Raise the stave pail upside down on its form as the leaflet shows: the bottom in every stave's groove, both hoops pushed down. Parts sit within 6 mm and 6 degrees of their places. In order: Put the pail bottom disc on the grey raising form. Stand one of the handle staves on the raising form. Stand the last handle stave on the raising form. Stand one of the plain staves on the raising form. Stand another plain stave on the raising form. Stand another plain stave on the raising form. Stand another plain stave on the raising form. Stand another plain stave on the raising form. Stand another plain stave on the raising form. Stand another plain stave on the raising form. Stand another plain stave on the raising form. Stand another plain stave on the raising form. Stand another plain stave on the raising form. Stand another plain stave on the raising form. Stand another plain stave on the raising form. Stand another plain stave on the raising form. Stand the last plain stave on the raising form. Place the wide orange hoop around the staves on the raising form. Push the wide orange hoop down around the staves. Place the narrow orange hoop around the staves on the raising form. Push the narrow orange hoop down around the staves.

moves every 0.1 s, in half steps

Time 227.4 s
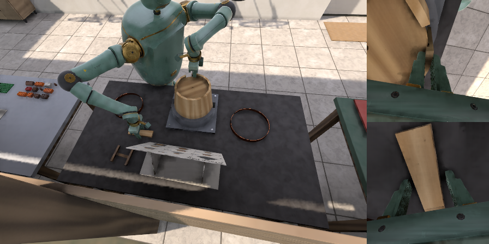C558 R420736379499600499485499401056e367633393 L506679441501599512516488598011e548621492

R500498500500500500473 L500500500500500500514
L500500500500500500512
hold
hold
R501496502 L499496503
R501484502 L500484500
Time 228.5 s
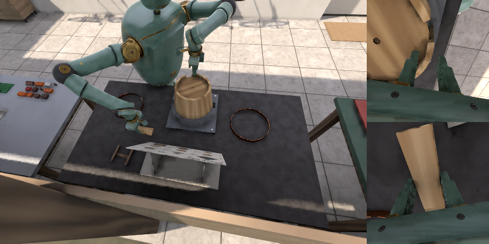C558 R424723379507600503468505405040e365625398 L506670439499600506521495598030e549617494

R560428501518550477500e488488517 L516442482479516512500
R567426503521548478500 L520442482480516509500
R576422503523546478500 L527442481481514506500
R583422504524544480500 L527442483481514506500
R587424507525542482500 L531444486481514506500
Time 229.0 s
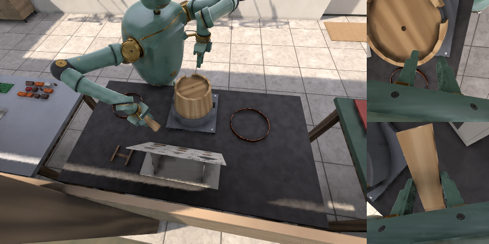C558 R443702380531594513434531432040e364623399 L512654434490599488535515593030e553613502

R589426508525540482500 L534444487480514505500
R591426511526536484500 L536446488479512503500
R592430513527532488500 L537446490479512503500
R593432517528530489500 L538448492478512501500
R594434519527528488500e556620448 L541450493478512501500
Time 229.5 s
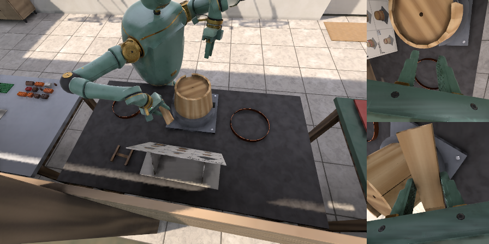C558 R468683383548585522422553467040e371637389 L522639430485594471545533583030e557611510

R595438521528528489500e582626449 L543450494478514499500
R597440524528526494500 L546452495475514498500
R597442526527524497500 L547454496472512497500
R597442531529526496500 L548460498471514498500
R596444533529526496500 L547466496470514496500
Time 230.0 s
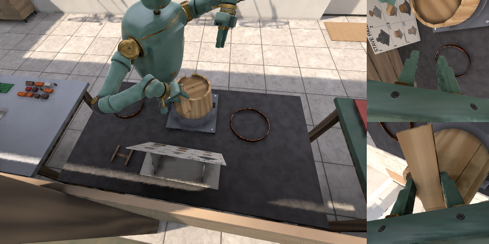C558 R494667389559575530421561503040e398659378 L535627429481585451556551566030e562612518

R594448534528524498500 L542472496469512494500
R593450537529524500500 L532482494470510492500
R594450538531524501500 L525490491473508493500
R592450537529524502500 L515498489477506493500
R593448535528526505500e595480505 L507502486480506494500
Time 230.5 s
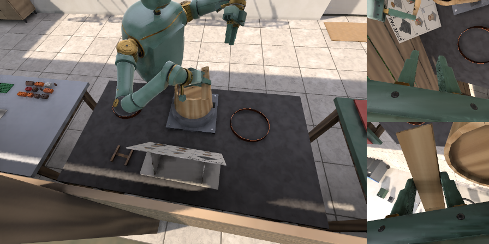C558 R520653399565567536424554537040e425657375 L544623427481571432565561546030e567619525

R589446532528526505500e591476511 L503504488484504494500
R583448528527524505500 L500506491487504495500
R561458518516516502500 L497504493
R537472509 L498504495496502500500
R516486502 L497500497497500499500
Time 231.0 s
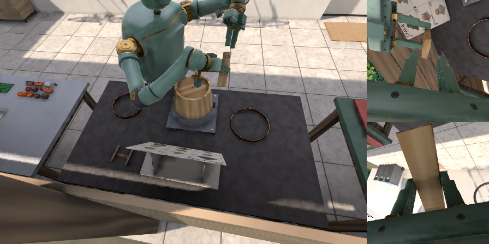C558 R539641406568563537430543557040e444649378 L544624424481565426568563537030e568624526

hold
hold
hold
R500500500 L496506491
L494512481501500502500
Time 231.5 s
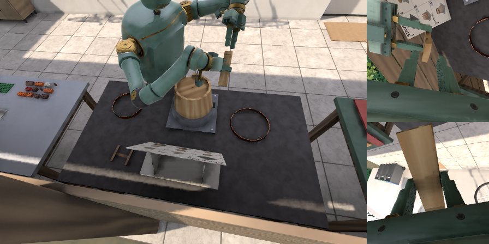C558 R540641406569562537430543557040e444649378 L544625423481564426568563537030e568624525

L493514479
L494514483501498502500
L494510487
L497506493
L498502496
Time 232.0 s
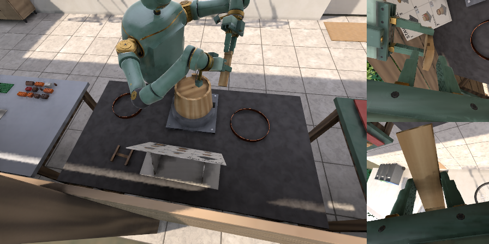C558 R540641406569563537430543557040e444649378 L542628419481565426567564538030e568625522

hold
hold
L499498503500500500470
hold
hold
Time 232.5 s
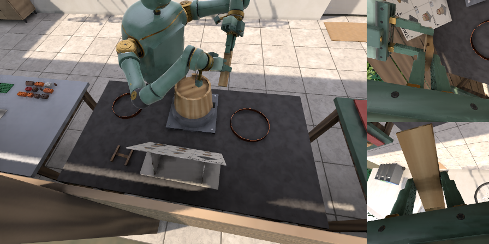C558 R540641406569563537430543557040e444649378 L542628419481565426567564538011e568625522

hold
hold
hold
R498498501500500500516
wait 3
R492494497
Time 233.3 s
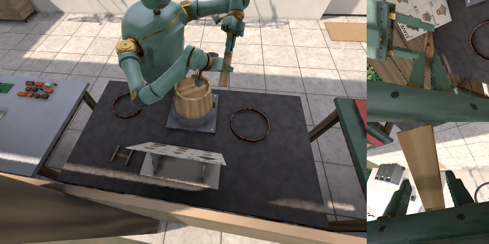C558 R540641406569563537430543557056e444649378 L542628419481565426567564538011e568625522

R481482491
R478478490 L491506509502498499500
R484486494 L477516526507492497500
R489488496499498503500 L469520552517480494500e501480522
R489482496500496504500 L466518575528468494500
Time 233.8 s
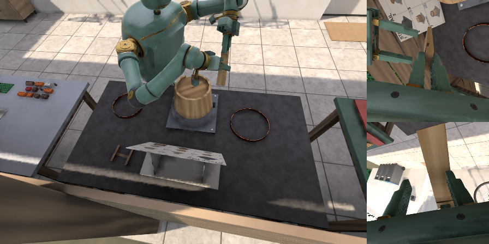C558 R536637403568563537430543557056e441647377 L539631424488569429565560547011e568624524

R495476498500496504500 L462516590535460495500
R506470504499494507500 L459516598540458495500
R519470509499492507500 L453524594541456499500
R529474511498494505500 L443536583539456504500
R531482510498496505500 L434550563538458507500
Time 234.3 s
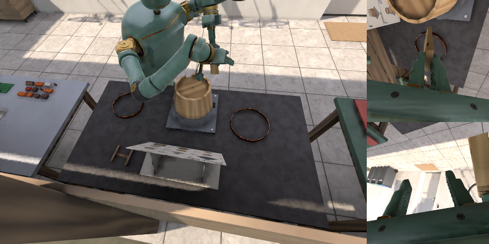C558 R539630404562567540424539553056e448638380 L526638448512589457539536585011e562608527

R528484509499496503500 L428562544536460508500
R526484510499496503500 L426574525533462509500
R522486510499498503500 L427578509529466511500
R519486509499498503500 L431580494526468514500
R516488506499498503500 L437578482524468515500e476558412
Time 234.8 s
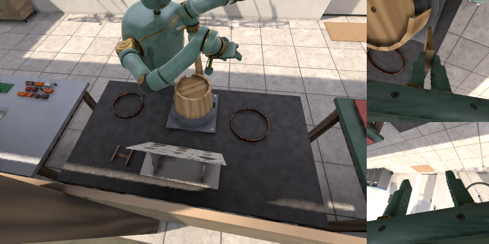C558 R546627407558570542421536550056e456632385 L507657453512599489505510599011e554609507

R513490505 L443578475523466516500e476568419
R511492504500498500500 L449576470522466519500e477566434
R505492502498498501500 L463562471516474517500
R503494503 L480538476509486509500
R502496504500500500500 L493520485502494504500
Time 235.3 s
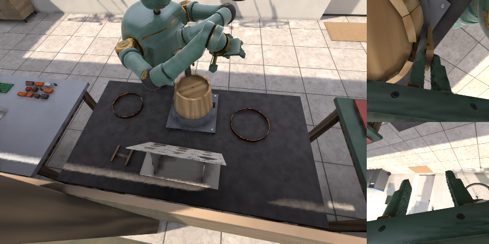C558 R548625407556571543420535548056e460629387 L496675446499600509479491597011e548624491

hold
hold
L500498500500500500500
hold
hold
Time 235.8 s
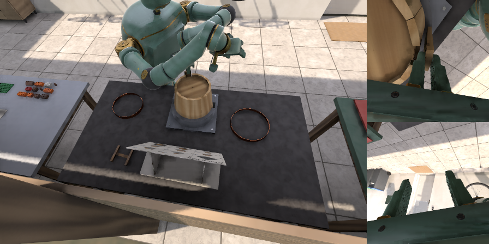C558 R548624408557570543420535548056e460629387 L496676445498600509478491597011e548624491

L499502498498498501500
L499506494
L502506490498500501500
L503506488
L502504490
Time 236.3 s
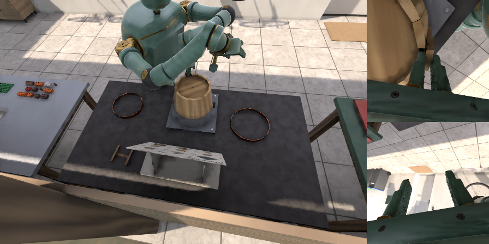C558 R548625407557570543420535548056e460629387 L496678443497600508478492597011e548626490

L501502493503500501500
L501502493
L499500494503500501500
L500500496
L500500496
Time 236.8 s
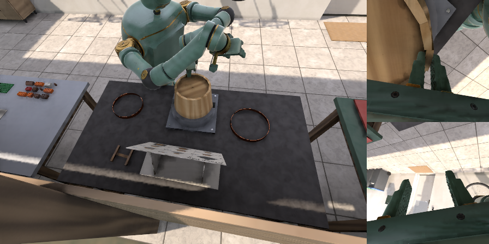C558 R548625407557570543420535548056e460629387 L497678441496599510478489597011e547626489

hold
L501500497
hold
hold
hold
L498500501499500498514
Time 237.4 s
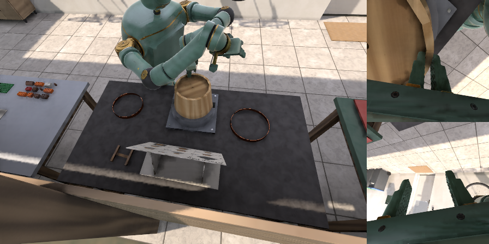C558 R548625408557570543420535548056e460629387 L497678440496599510478489597011e547626489

L498500501499500498512
L500498500500500500500
L500498500
L500490500
L499476498
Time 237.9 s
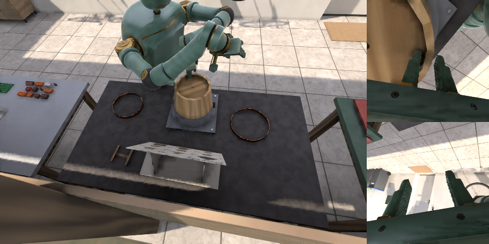C558 R549625408557570543420535548056e460629387 L497678440497599510478489597023e546625489

R500500500 L501456497499498503500
R500504500501500502500 L505436496500496509500
R502508499501502502500 L511438495499492513500
R502506499 L514458498500492515500
R502504499 L513480501499494513500
